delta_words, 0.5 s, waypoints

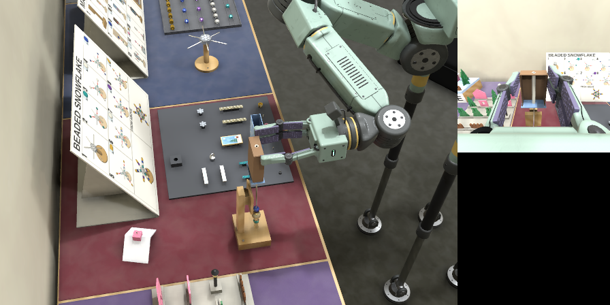R 69 823 733, -99 5 -16, -16 0 99, 51. Base. Camera 1110, 0 75 66, 100 0 0

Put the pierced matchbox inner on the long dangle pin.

R right 7 down 62 tipaway 0 close 5 B500500500
